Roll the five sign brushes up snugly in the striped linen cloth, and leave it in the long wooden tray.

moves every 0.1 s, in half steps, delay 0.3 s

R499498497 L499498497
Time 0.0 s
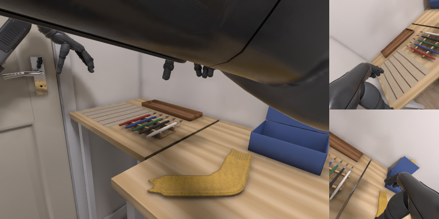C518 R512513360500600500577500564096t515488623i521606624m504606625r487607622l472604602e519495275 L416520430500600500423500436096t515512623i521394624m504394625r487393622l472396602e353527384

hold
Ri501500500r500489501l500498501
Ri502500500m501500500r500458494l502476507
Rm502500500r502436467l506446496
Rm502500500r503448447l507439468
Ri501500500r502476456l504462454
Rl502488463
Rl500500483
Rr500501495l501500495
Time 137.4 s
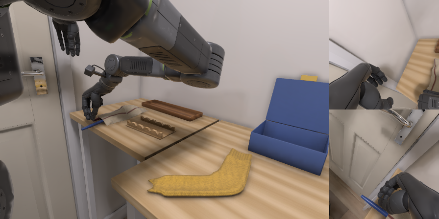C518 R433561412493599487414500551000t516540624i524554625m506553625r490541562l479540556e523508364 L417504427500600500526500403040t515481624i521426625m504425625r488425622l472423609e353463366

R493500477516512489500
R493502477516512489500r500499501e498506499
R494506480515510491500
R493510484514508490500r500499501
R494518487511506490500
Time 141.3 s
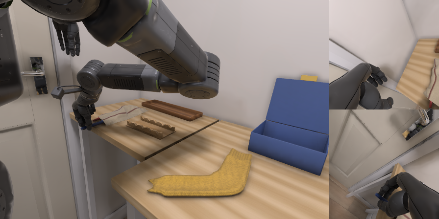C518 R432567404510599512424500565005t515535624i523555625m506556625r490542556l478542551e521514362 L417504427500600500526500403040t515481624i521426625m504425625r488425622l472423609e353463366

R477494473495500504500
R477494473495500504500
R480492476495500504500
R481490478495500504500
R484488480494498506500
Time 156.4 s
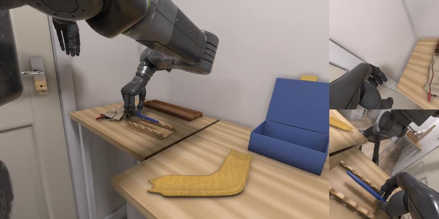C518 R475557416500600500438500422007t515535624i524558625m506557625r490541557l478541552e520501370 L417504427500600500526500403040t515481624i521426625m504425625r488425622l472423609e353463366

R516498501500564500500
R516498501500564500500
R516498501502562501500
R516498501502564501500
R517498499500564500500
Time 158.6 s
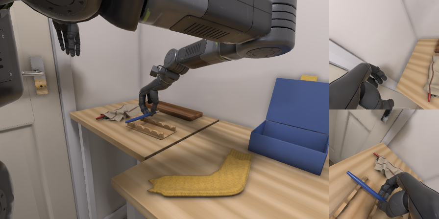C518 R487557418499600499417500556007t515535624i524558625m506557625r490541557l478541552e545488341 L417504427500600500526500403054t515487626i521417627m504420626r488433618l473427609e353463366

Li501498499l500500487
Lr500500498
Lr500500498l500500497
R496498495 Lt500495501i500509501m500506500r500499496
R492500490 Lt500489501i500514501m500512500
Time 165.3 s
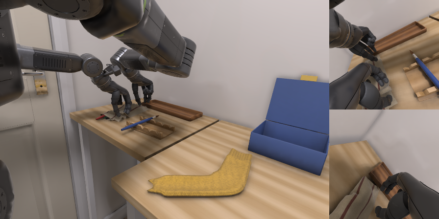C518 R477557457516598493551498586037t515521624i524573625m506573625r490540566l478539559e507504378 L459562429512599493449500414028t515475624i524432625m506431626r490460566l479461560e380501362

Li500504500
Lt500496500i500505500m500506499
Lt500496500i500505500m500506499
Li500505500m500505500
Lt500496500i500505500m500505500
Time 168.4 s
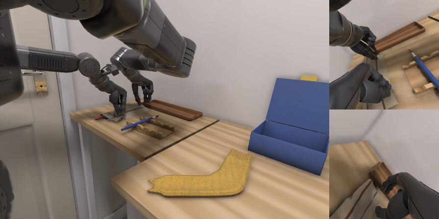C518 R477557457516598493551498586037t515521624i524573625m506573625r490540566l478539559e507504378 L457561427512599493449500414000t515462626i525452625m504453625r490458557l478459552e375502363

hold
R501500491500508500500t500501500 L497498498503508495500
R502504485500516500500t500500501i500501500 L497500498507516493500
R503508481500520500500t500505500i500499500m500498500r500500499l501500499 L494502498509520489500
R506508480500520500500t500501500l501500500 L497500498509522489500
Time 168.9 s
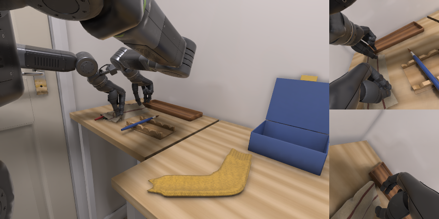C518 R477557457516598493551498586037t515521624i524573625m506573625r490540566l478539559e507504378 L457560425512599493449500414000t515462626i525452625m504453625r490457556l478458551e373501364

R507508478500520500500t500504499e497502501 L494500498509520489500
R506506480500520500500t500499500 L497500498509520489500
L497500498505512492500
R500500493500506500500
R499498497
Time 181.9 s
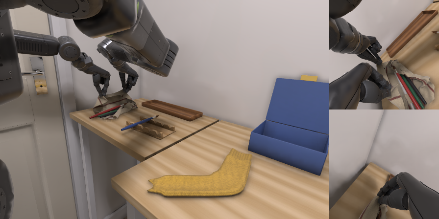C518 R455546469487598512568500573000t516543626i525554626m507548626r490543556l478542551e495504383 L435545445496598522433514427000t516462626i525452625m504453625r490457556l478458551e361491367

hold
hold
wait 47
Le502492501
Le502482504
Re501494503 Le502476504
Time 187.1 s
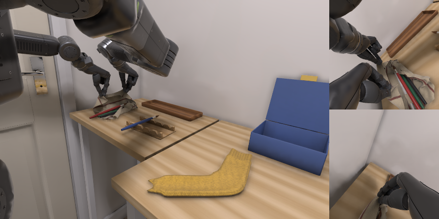C518 R455546469487598512568500573000t516543626i525554626m507548626r490543556l478542551e495504383 L435545445496598522433514427000t516462626i525452625m504453625r490457556l478458551e361491367

R496496500 L496498500
R492500505500498500500 L491500504502500501500
R484508511502496501500 L481508512501500503500
R473514521502492501500 L472514522500500504500e510526495
R466518528502490504500 L466520528500500504500e515532495
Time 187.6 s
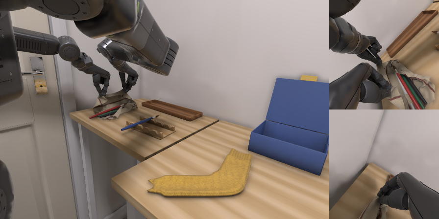C518 R455545469487598512568500573000t516543626i525554626m507548626r490543556l478542551e495503384 L434545446496598522433514427000t516462626i525452625m504453625r490457556l478458551e361488367

R464522531502490504500 L462524530500500507500
R465526530504488505500 L462526530500500507500
R467528526505488503500 L464528527500500507500
R471532524506488506500 L467532522502498508500
R474534522506486506500 L471534520502498508500
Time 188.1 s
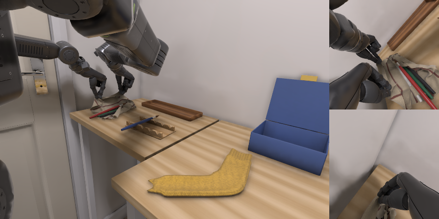C518 R448550475484598512563501578000t516543626i525554626m507548626r490543556l478542551e488503385 L427550452492597522432510427000t516462626i525452625m504453625r490457556l478458551e362492366

R479534518504488505500 L473532516503500507500
R482532514505490503500 L478532512501500506500
R486528510503492502500 L483528508501500506500
R490526505503494502500 L490526505
R494520501501496503500 L492522502502500504500
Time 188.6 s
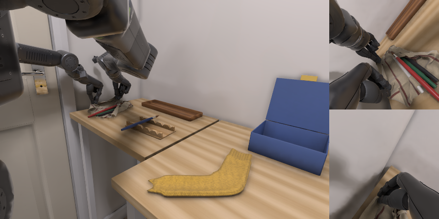C518 R442559481479597513554501584000t516543626i525554626m507548626r490543556l478542551e480506386 L420559458486597522432507427000t516462626i525452625m504453625r490457556l478458551e370496365

R496516500 L494516498
R496508500502498501500 L495508497
hold
hold
hold
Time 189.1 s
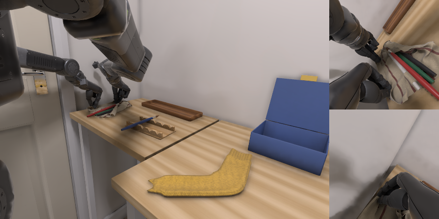C518 R440565483476596513550501586000t516543626i525554626m507547626r490543556l478542551e476508386 L418565460483596523432505427000t516462626i525452625m504453625r490457556l478458551e380499363

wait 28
Rt500516494i498493497m499496496r499500501 L496498495t501484494i497505498m501505497r500501501
R500498500t499500498i499503499m500507499r500499502l501498503 Lt500497498i499494501m502493500r500502503l501501503
R502498501t499485499i500514500m500522502r500499505l501498506 L494496494t500512499i501482501m501481501r500501505l501502507
R502496504t499481500i500518500m500520501r500498505l501498507 L494496491t499518499i501478501m501477501r500502506l500502505
R502496504t499477500i499517500m499519500r500499504l500499505 L489496491t500519500i502477499m501482500r500501504
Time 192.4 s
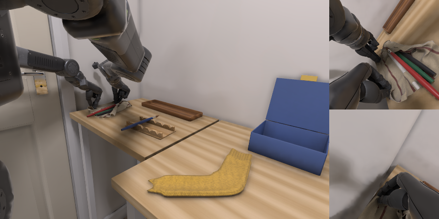C518 R439565483476596514550500587000t516544626i525554626m507547625r490543556l478542551e476508385 L418565460483596523432505427000t516462626i525451625m504453625r490457556l478458551e382499362

R502496504i499508499m499515499l500499503 L492494490t500510500i500483498m501489500r500500502l500500502e469494509
R503490502t500493499m499512499r500500502 L494488491i498490498r500500502e473488509
R504482500m499509500r500500502 L496482488i498499500m500498500r500500502
R507470497m500499500r500500502 L497472486497500501500i499503501r500500502l500500501
R509458494499498497500m500495500r500500502 L500460481496500500500r500500502
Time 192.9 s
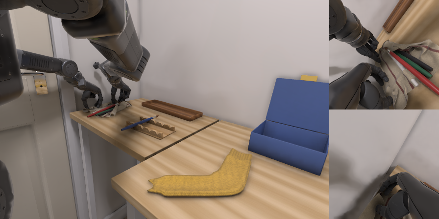C518 R440565485476596514550500587036t515522625i524573626m506572625r490541562l479539558e475507386 L416565459483596523432505427037t515479625i525426625m506429626r490459563l478461557e374499364

R513450487498494496500m501495500 L504450474495496497500
R519448481498488496500t500502500i500498500m500499500r500499502 L506448464493492496500r500501501l501500501e449478506
R525452468499478494500t500504500i500496500m500496500r500499501 L512450444491484492500e441482503
R530458455498466492500e586490483 L516452425487476487500e437494498
R536460442497456489500t500503500i500496500e598488476 L522452410487470483500e438494497
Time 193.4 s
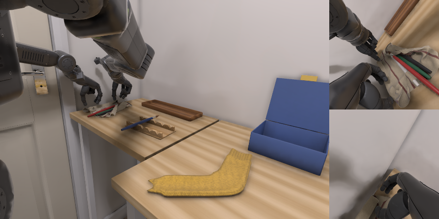C518 R442558484477597513549500587039t515520624i524573625m506574625r490541565l479539559e479506386 L417558456483596521433504426038t515480625i523426626m506427626r490459566l478460559e365494366

R538462436497448489500t500503500i500496500m500496500e596484471 L524452402486466482500e448494496
R537466434497444489500t500503500i500496500 L525456400486462482500e463492495
R537468434497442489500t500503500m500496500 L521458402485460483500e473488497
R532474435499438487500t499500500i500501500m500501500 L518462412490456486500
R524480435500434488500t500505499i500498500m500499500r500500499l500500499 L510462421494450491500
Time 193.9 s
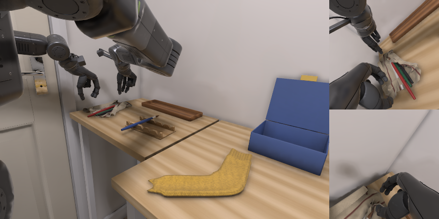C518 R450548474482598506522498598030t515524624i524568625m506570625r490540566l479539559e500503382 L421547439491599510449504414038t515480625i523426626m506427626r490460566l479461560e350491366

R519486436503430488500t500499500i500501500m500501500r500501500l500500501 L507464429496444495500
R517488435503428488500t500504500i500498500m500498500r500500499l501500500 L503466431497442498500
R515490439505428489500t501508498i499496499m500495499r500500497l501501498 L503468436497444501500e535476508
R515490443504434490500t501513497i499494499m500494499r500500497 L501470442499448502500e540472508
R510492454503448492500t500498501i500501501m500501501r500500501l500500501 L503476454499460502500e536478506
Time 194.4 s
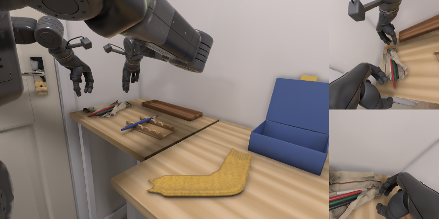C518 R458543458491600499470498595023t515528624i524565625m506567625r490540566l478539559e518499373 L425537418500600501486501401038t515480625i523426626m506427626r490460566l479461560e346489366

R506494468502464494500i501503501m500502501l500500502 L501486468497472501500e528492504
R501496484t499492502 L499492483497486501500
R499498494500494500500l500500501
hold
R499496497500500500500
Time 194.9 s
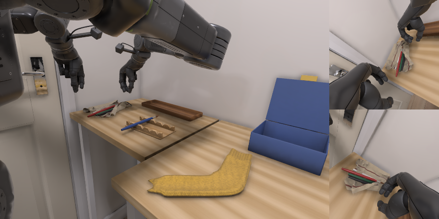C518 R462541446500600500429500570018t516532624i523564625m506565625r490540565l479539559e525497367 L426531406500600501524501403038t515480625i523426626m506427626r490460566l479461560e353484367

R499496497
hold
L499498497
L499500497
hold
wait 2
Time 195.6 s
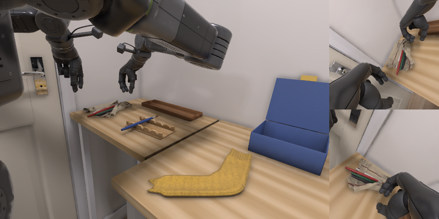C518 R462541446500600500427500568022t515529624i524565625m506565625r490540566l479539560e525497367 L426531405499600500526500403038t515480625i523426626m506427626r490460566l479461560e354484367

R489502498500496500500 L497484505
R478508498500492500500 L493468515
R460518496500486500500 L485442531e496444502
R445526494500480500500 L479426541e494432501
R431532490500478500500 L476414549e497418498
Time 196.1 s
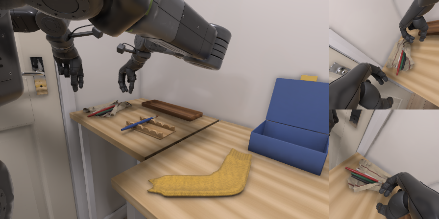C518 R461542446500600500426500567022t515529624i524565625m506565625r490540566l479539560e525497367 L426530406500600500526500403038t515480625i523426626m506427626r490460566l479461560e354484367

R422534484500480500500t500501500i500499500m500499500e474510512 L476418549e499428494
R414534472500486500500t500504500i499498500l500500499e465520518 L478428550e500442496
R409536461501492498500t500502500i500498500l501500500 L479446544
R406534457t500502500l501500500 L483458539
R413530457t500506498i500496499m500497499r500500498l500500498 L483466534
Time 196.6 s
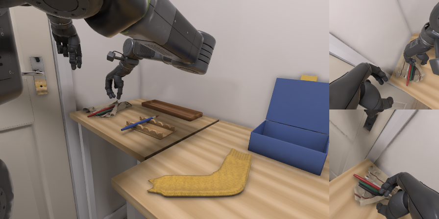C518 R446549444500600500416500555021t515529624i524564625m506565625r490540566l479539560e518501372 L421513417499600500526500403038t515480625i523426626m506427626r490460566l479461560e353469367

R431522464t499500500i500499500m501500500r499500500l499500500 L487476525
R450514474t500504499i499498499m500498499r500500499l500500499 L490484515
R474508486t501506498i499497499m500497499r500501498l500500498 L496490507
Rt500498501i500501501m500499501r500500501l501500501
Rt500499501i500501501m500501501r500500501l500500501
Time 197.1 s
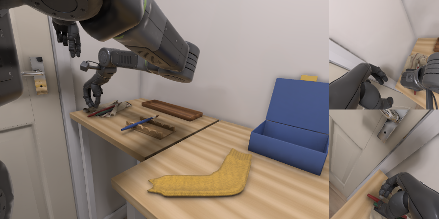C518 R427557435501600500415501553014t515534623i524561625m506563624r490540565l478539559e509507375 L418504426499600500526500403038t515480625i523426626m506427626r490460566l479461560e353464366

Rt499494502i501503501m500501501r500500502
Rr500500501l500500501
R499504497
R499520497t500499500
R499534497
R499540497
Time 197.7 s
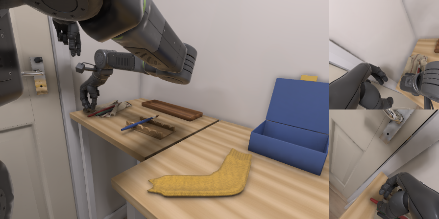C518 R425558434501600500415500553015t515532624i524562626m506562625r490540566l478539559e508508376 L418504427499600500526500403038t515480625i523426626m506427626r490460566l479461560e353463366

R498530499
R498514499
hold
hold
Rt500505500i500495500m500495500
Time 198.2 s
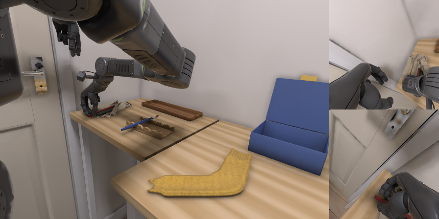C518 R425565434501600500415501553016t515531624i524562626m506562625r490540566l479539560e507511375 L418504427499600500526500403038t515480625i523426626m506427626r490460566l479461560e353463366

hold
Rt500505500i500494500m500495500
Rt500505500i500494500m500495500
Rt501500500i500494500m500500499
Rt500503499i499498499m500499499
R499500497t501508497i499497498m500497498r500500498l500500498
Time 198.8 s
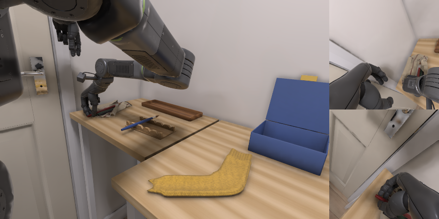C518 R425566434500600500415500553008t515535625i524558626m506558625r490540566l479539560e507511375 L418504427499600500526500403038t515480625i523426626m506427626r490460566l479461560e353463366

Rt501510497r500500497l501500497
hold
Ri499496499m499496499r500500497l501501497
Rr500500497
Rl500500498
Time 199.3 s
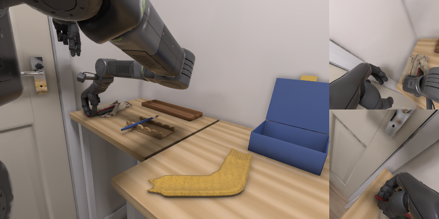C518 R425566434501600500415500553006t515536624i524556625m507557625r490540565l479539558e507511375 L418504427499600500526500403038t515480625i523426626m506427626r490460566l479461560e353463366

Rt501508498r500500497l500500498
hold
hold
R497498493i499497499r500501498l500501498
R493498489
R488498481
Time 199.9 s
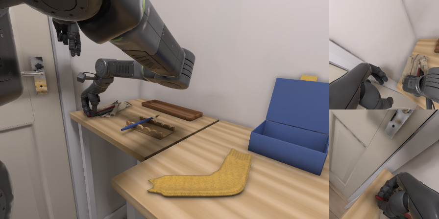C518 R425566434500600500415500553006t515536625i524555626m506557625r490540559l479540554e507511375 L418504427499600500526500403038t515480625i523426626m506427626r490460566l479461560e353463366

R484498476r499502499
R482498472
R481498469
R480498468
R480498468
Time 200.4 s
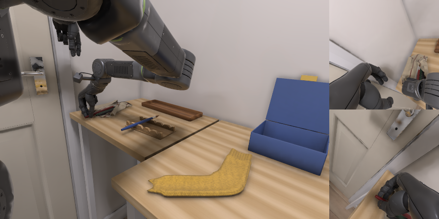C518 R423566431500600500415500553006t515536625i524556626m506557625r490542557l478541552e507512374 L418504427499600500526500403038t515480625i523426626m506427626r490460566l479461560e353463366

R480498468
R482498472
R486498477
R489498484
hold
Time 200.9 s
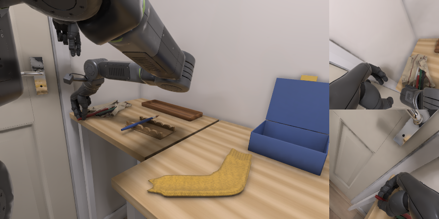C518 R418566424501600500415500553006t515536625i524556626m506557625r490543557l478541552e507513374 L418504427499600500526500403038t515480625i523426626m506427626r490460566l479461560e353463366

R498498496
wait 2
Rt500504499i500498499m500498499
Rt500499500i500499500m500499500
Ri500501500m500501500
Rt500499500i500502500m500502500
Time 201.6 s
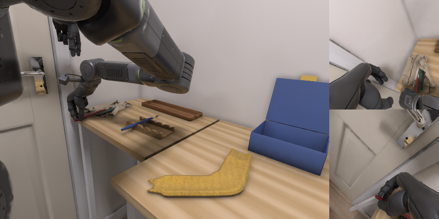C518 R417566421501600500415500553006t515536625i524556626m506557625r490543557l478541552e507514373 L418504427499600500526500403038t515480625i523426626m506427626r490460566l479461560e353463366

Rt500499500i500503500m500503500
Rt500497500i500504500m500504500
Rt500495500i500507500m500507500r500500502l500499502
Rl500499504
Rm500503500r501497504l500499503
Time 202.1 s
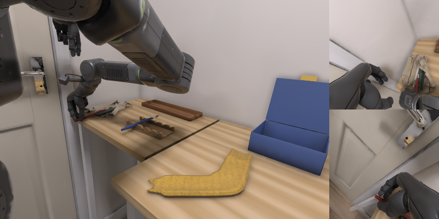C518 R417566421501600500415500553010t514533625i524558626m506559625r490543557l478541552e507514373 L418504427499600500526500403038t515480625i523426626m506427626r490460566l479461560e353463366

Rr500499504l501498503
Rt501500500l501499503
Rr500500502
R502498501r500500502
R505498510r500500502l500500502
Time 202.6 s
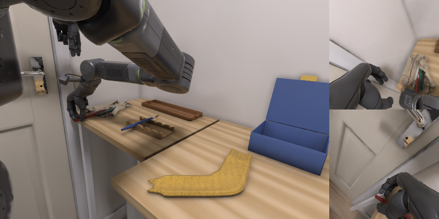C518 R417566421501600500415500553021t514529625i524564626m506565625r490541562l478539556e507514373 L418504427499600500526500403038t515480625i523426626m506427626r490460566l479461560e353463366

R512498522r500500502
R523496535e504486505
R533496549r500499501e506482506
R540496563
R526500542
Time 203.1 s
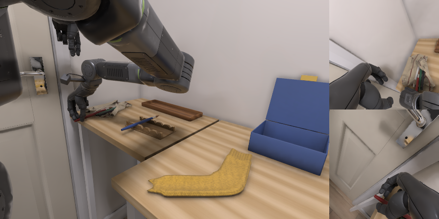C518 R417566422500600499415501552020t516529625i524564626m507563625r490541565l478539559e507514374 L417504426500600500526500403038t515480625i523426626m506427626r490460566l479461560e353463366

R517498530
R511498516t498500499
hold
hold
hold
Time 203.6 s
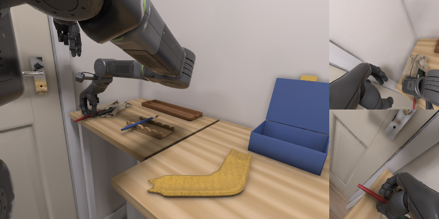C518 R424566433500600500415501553020t516529625i524564626m506564625r490540566l478539560e507511375 L418504427499600500526500403038t515480625i523426626m506427626r490460566l479461560e353463366

hold
Rt501503501i500494500m500495500
R499500497
Rt501504500i500493499m500495500
Rt500505500i500493500m500495500
Rt500506500i500494500m500495500
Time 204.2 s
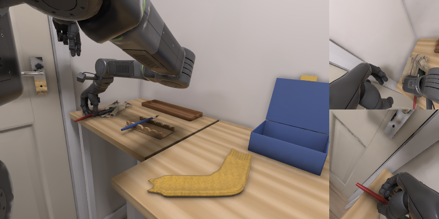C518 R425566434500600500415500553019t514530624i524564626m506564625r490540566l478539560e507511375 L418504427499600500526500403038t515480625i523426626m506427626r490460566l479461560e353463366

Rt500501500i500499500m500495500
Rt500504499i499497499m500499499
Rt500508497i499495498m500498498r500500499l501501499
Rt501510497i499494498m500498498r500500497l501501497
Rm500497498
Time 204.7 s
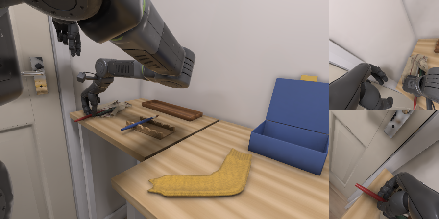C518 R425565434500600500415500553009t515533625i524556626m506557626r490540566l478539560e507511375 L418504427499600500526500403038t515480625i523426626m506427626r490460566l479461560e353463366

Rr500500497l501500497
R498500496r500500497l500500498
hold
Rm500497499r500500497l500500498
hold
